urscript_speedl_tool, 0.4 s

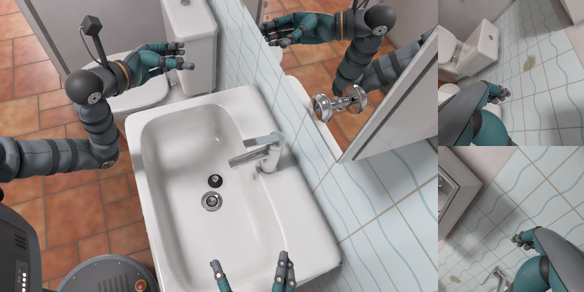R 60 565 99, -8 3 100, 98 -17 8, 96, tips 15 -12 123, 21 106 124, 4 106 125, -13 107 122, -28 104 102. L -69 490 508, 97 15 21, 25 -40 -88, 96, tips 15 12 123, 21 -106 124, 4 -106 125, -13 -107 122, -28 -104 102. Camera 928, 1 86 50, 100 -1 0

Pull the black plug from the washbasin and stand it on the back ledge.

speedl(in_tool([-0.006, -0.001, 0.000, 0.00, 0.00, 0.00]), a=5) # right
rq_move(0) # right
set_thumb([0.000, 0.000, 0.000]) # right
set_index([0.000, 0.000, 0.000]) # right
set_middle([0.000, 0.000, 0.000]) # right
set_ring([0.000, 0.000, 0.000]) # right
set_little([0.000, 0.000, 0.000]) # right
speedl(in_tool([-0.006, -0.002, 0.001, 0.00, 0.00, 0.00]), a=5) # left
rq_move(0) # left
set_thumb([0.000, 0.000, 0.000]) # left
set_index([0.000, 0.000, 0.000]) # left
set_middle([0.000, 0.000, 0.000]) # left
set_ring([0.000, 0.000, 0.000]) # left
set_little([0.000, 0.000, 0.000]) # left
